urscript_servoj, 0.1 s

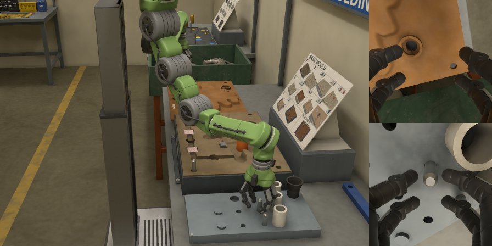R joints 53 26 6 67 137 123 124, 383 -595 72, 0 0 -100, 77 -64 0, 26, tips 18 -21 146, 18 21 146, -18 21 147, -18 -22 146. L joints 72 -24 76 61 62 -150 -28, 202 559 196, 0 0 -100, -95 32 0, 63, tips 18 39 147, 18 -39 147, -18 -39 147, -18 39 147. Torso joints 800. Base. Camera 66 -1657 891, 6 90 -43, 100 -7 0
servoj([0.9209, 0.4554, 0.1000, 1.1747, 2.3944, 2.1525, 2.1727]) # right
rq_move(202) # right
set_thumb([0.018, -0.021, 0.146]) # right
set_index([0.018, 0.021, 0.146]) # right
set_middle([-0.018, 0.021, 0.147]) # right
set_ring([-0.018, -0.022, 0.146]) # right
servoj([1.2497, -0.4118, 1.3240, 1.0728, 1.0857, -2.6263, -0.4871]) # left
rq_move(128) # left
set_thumb([0.018, 0.039, 0.147]) # left
set_index([0.018, -0.039, 0.147]) # left
set_middle([-0.018, -0.039, 0.147]) # left
set_ring([-0.018, 0.039, 0.147]) # left
set_torso([0.800])
set_base([0.000, 0.000, 0.0000])

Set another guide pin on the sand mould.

rq_move(215) # right
set_thumb([0.018, -0.016, 0.146]) # right
set_index([0.018, 0.016, 0.146]) # right
set_middle([-0.018, 0.015, 0.147]) # right
set_ring([-0.018, -0.017, 0.146]) # right
set_index([0.018, -0.040, 0.147]) # left
set_base([0.000, 0.000, 0.0001])
